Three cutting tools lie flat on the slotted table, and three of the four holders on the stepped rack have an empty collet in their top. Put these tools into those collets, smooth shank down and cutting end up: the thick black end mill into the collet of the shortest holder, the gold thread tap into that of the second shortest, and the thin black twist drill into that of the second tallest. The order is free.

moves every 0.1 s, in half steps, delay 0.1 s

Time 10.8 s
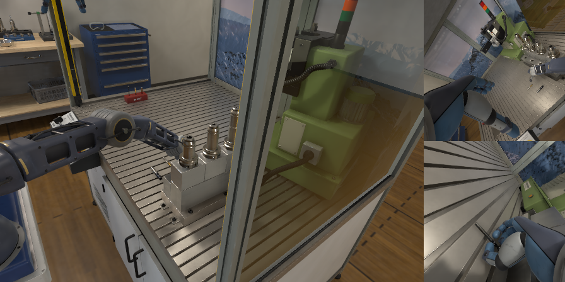C532 R494688481500600500579500561004t515528590i515552591m505537562r491534556e436594410 L395528459500600500421500439081t513510603i518411604m503411605r489410602e335499376

R498502497i500496501
Rt499502500i500496501
Ri500495501
Rt500503500i501495500
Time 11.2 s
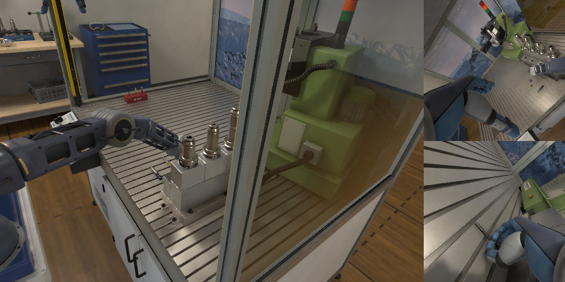C532 R494688481500600500579500561000t515531591i515547592m505536562r491534556e436594410 L396528459500600500421500439081t513510603i518411604m503411605r489410602e335499377

Rt500500499i500499499
Rt501503497i501498498m500500498r500500498
R498502497m500500497
R498500497t501504498i501497499r500500497
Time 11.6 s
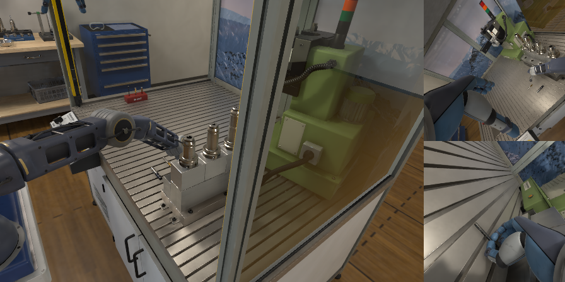C532 R494689481500600500579500561000t515532590i516546591m505537561r491534555e436594410 L396528459500600500421500439081t513510603i518411604m503411605r489410602e335499377

Ri500497499m500500497
Rm500500497r500500498
Rt500503499r500500498
Rm500500497r500500498
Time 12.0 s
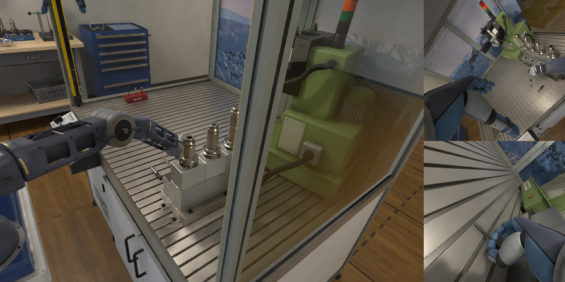C532 R494688481500600500579500561000t515532590i516546591m505537558r491534552e436594410 L395528459500600500421500439081t513510603i518411604m503411605r489410602e335499377

hold
R498498497r500501498
hold
R499496498m500501499r500501498
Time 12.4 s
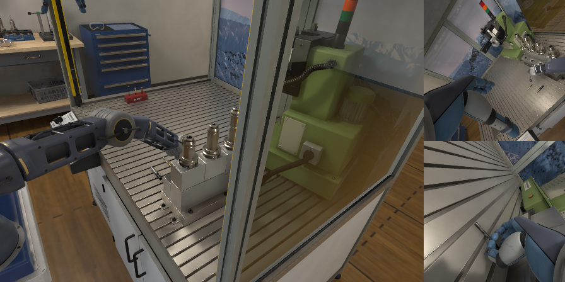C532 R494688481500600500579500561000t515532590i516546591m505537555r491534550e436594410 L396528459500600500421500439081t513510603i518411604m503411605r489410602e335499376

R499494498
R499490498
R499482498
R499476498
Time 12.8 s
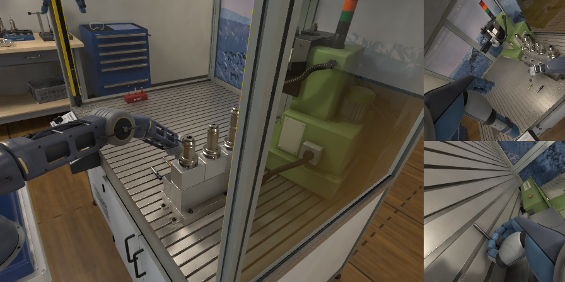C532 R494687481500600500579500561000t515532590i516546591m505538554r491535549e436592410 L396528459500600500421500439081t513510603i518411604m503411605r489410602e335499376

R499468498
R499466498
R499478498
hold
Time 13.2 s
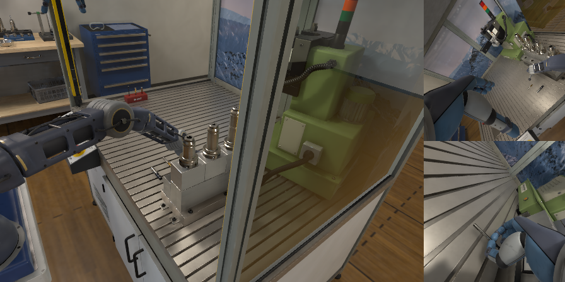C532 R494681481500600500579500561000t515532590i516546591m505538554r491535548e435586410 L395528459500600500421500439081t513510603i518411604m503411605r489410602e335499376

hold
R499496498
hold
R499494498 L498500497
R499488498e506492495 Le499492498
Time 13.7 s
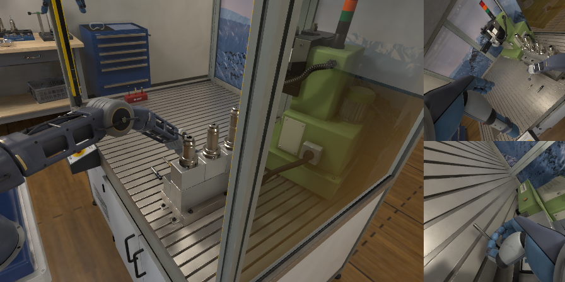C532 R494681481500600500579500561000t515532590i516546591m505538554r491535548e435586410 L395528459500600500421500439081t513510603i518411604m503411605r489410602e334499376

R499480498e506484495 Le499482498
R499474498e502480499 Le497476500
R499478498e500484500 L499498498e497480500
R499488498e502492499 Le500488500
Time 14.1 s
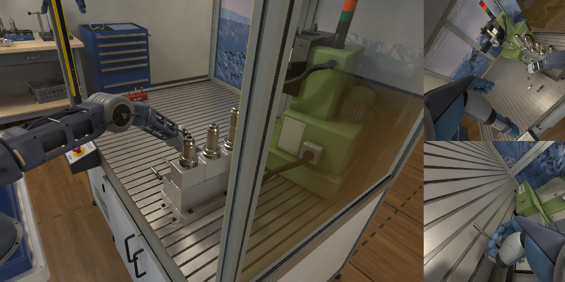C532 R494676481500600500579500561000t515532590i516546591m505538554r491535548e436581410 L396528459500600500420500439081t513510603i518411604m503411605r489410602e334494376

Ri501496498r500501500
hold
R499496498
hold
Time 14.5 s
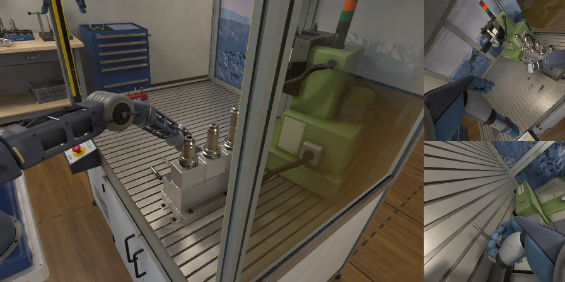C532 R494676481500600500579500561000t515532590i516546591m505538554r491536548e436581410 L396528459500600500421500439081t513510603i518411604m503411605r489410602e334494376

hold
R499484498
R499460498
R499436498495496496500
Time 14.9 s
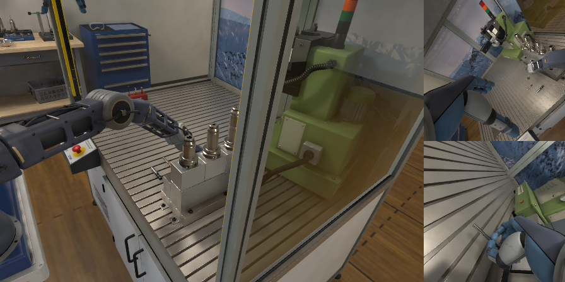C532 R494672481500600500579500561000t515532590i516546591m505538554r491536548e436577410 L396528459500600500421500439081t513510603i518411604m503411605r489410602e334494376

R499420498487490492500
R499406498479486488500
R499398496477484485500
R499394496475482483500
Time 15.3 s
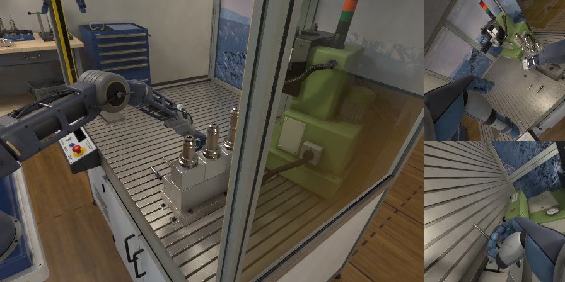C532 R494653480510599487573502569000t515532590i516546591m505538554r491536548e434563409 L396528459500600500421500439081t513510603i518411604m503411605r489410602e334494376

R502394493474480484500
R504394492474480484500t501502500
R507396490474482484500
R509396489474482484500
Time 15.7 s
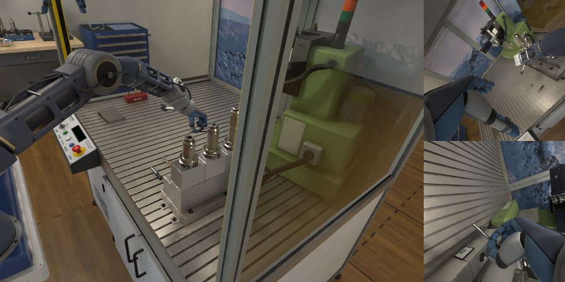C532 R496629478525592470562508578000t515532590i516545591m505538554r491536548e431552406 L396528459500600500421500439081t513510603i518411604m503411605r489410602e334494376

R512396486474480484500
R515398484474480484500
R519400481475482483500t500504499i500496498
R522402476475482483500
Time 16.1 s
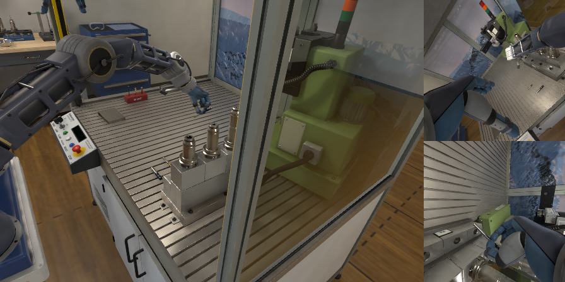C532 R500607475541581458552517584000t515532591i516545591m505538554r491536548e430544403 L396528459500600500421500439081t513510603i518411604m503411605r489410602e334494376

R526404471474480484500
R534410468473480483500
R544414465474480482500
R556424461475482483500
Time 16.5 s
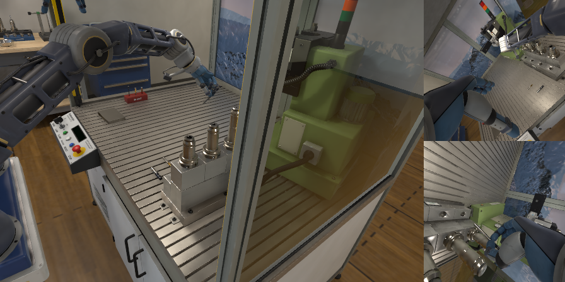C532 R509586468558565451541528587000t515532591i516545592m505538554r491536548e430538399 L396528459500600500421500439081t513510603i518411604m503411605r489410602e334494376

R565438457477482485500
R570458456482486489500
R571476455
R562494462
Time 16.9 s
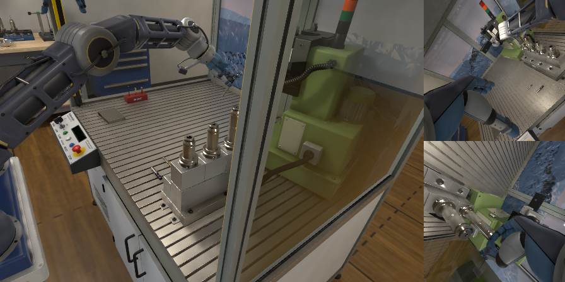C532 R525576459568554449536536586000t515532591i516546592m505538554r491536548e437539395 L396528459500600500421500439081t513510603i518411604m503411605r489410602e334494376

R546502471
R527502483
hold
hold
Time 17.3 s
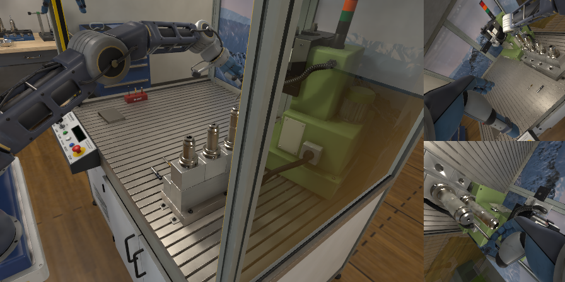C532 R532577455567554450536536586000t515532591i516546592m505538554r491536548e441541394 L396528459500600500421500439081t513510603i518411604m503411605r489410602e334494376

hold
hold
R499508496
R499518496
R502520496
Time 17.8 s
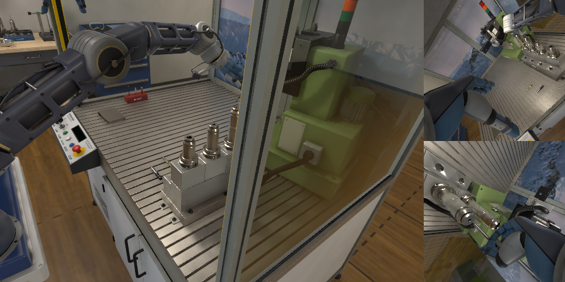C532 R532579455568554450536536586000t515532591i516546592m505538554r491536548e441541394 L396528459500600500421500439081t513510603i518411604m503411605r489410602e334494376

R503520498
R508516497501500502500
R510510497
R512508499
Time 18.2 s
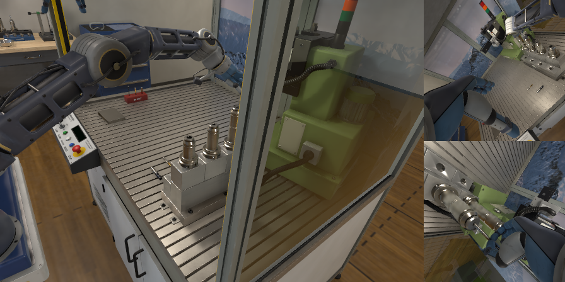C532 R534583455567554450535536586000t515532591i516546592m505538554r491536548e443544394 L396528459500600500421500439081t513510603i518411604m503411605r489410602e334494376

R508508501500500497500
R499500498503500483500
R488494497505500469500
R482494496507500462500e440456517
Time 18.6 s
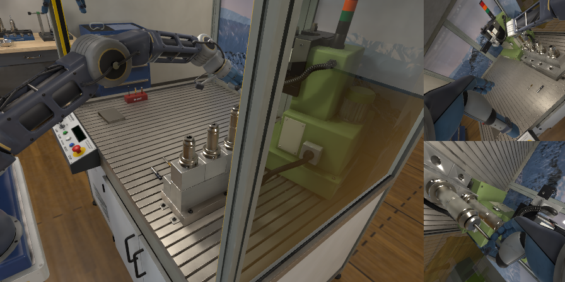C532 R534584455573547451540530587000t515532591i516546592m505538554r491536548e438540395 L396528459500600500421500439081t513510603i518411604m503411605r489410602e334494376

R485496496507500465500
R489498495505500479500
R495498496
hold
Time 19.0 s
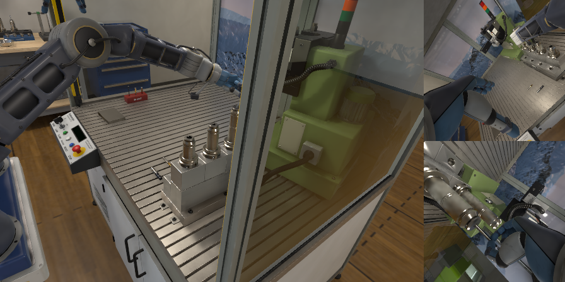C532 R533583455580536452544520588000t514532591i516546592m505538554r491536548e430536399 L396528459500600500420500439081t513510603i518411604m503411605r489410602e334494376

hold
hold
R489496498502500489500
R480496497504498475500
R478498497506496471500
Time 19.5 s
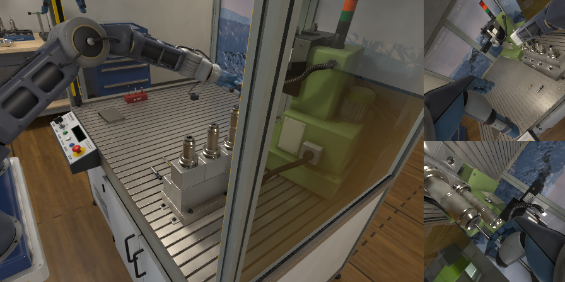C532 R532582455582531453545516588000t514532591i516546592m505538554r491536548e424537402 L396528459500600500421500439081t513510603i518411604m503411605r489410602e334494376

R484502495506498471500i501495496
R486508495504500472500
R488512497504500475500
R490518497504500485500
